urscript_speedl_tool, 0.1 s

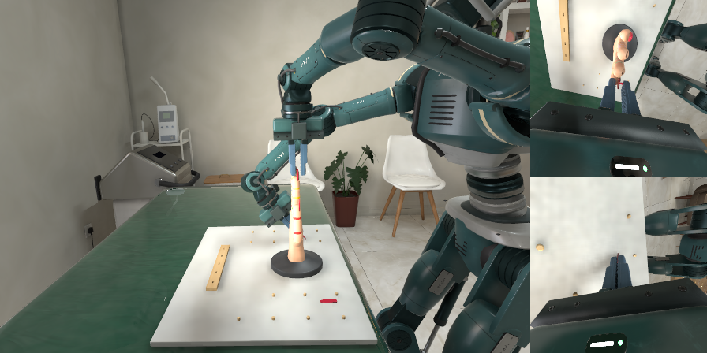R 87 410 965, 65 76 -2, 76 -65 -2, 1. L 71 173 768, 0 100 0, 100 0 -1, 12. Base. Camera 452, -1 24 97, 100 4 0

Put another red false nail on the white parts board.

speedl(in_tool([0.000, 0.000, 0.000, 0.00, 0.00, 0.00]), a=5) # right
rq_move(255) # right
speedl(in_tool([0.000, 0.000, 0.000, 0.00, 0.00, 0.00]), a=5) # left
rq_move(227) # left
set_base([0.000, 0.000, 0.00])
